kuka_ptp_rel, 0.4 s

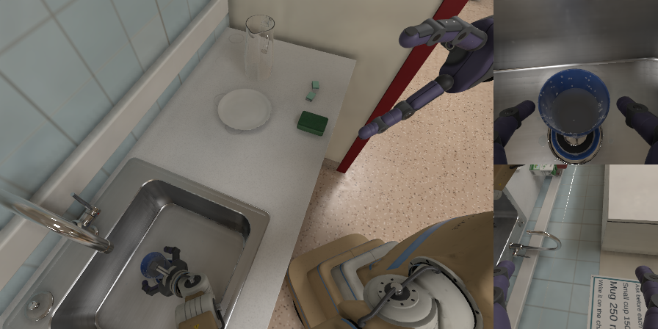R joints 130 -10 -65 69 -33 13 119, 261 274 1428, 0 99 -16, 0 16 99, 126, tips 0 -74 146, 0 74 147. L joints 48 99 -94 101 -1 -32 -150, 324 713 833, 56 50 -66, 67 -74 0, 89, tips 0 53 146, 0 -52 147. Torso joints 469. Camera 124 495 1636, 46 -17 -87, -37 -93 -1

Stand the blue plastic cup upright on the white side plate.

L: PTP_REL {A1 -0.66, A2 -2.07, A3 -0.57, A4 -2.73, A5 1.22, A6 0.68, A7 0.07}
L: GRIP(89.3)
